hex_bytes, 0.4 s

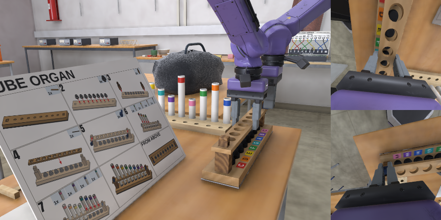R 323 228 865, -1 100 0, -50 0 -87, 13. L 212 245 730, 0 100 0, -86 0 51, 44. Base. Camera 330, -1 27 96, 100 2 0

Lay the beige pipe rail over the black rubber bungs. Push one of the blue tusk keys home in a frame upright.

7E67FC800800800800FFF800800800800800800A48800800800
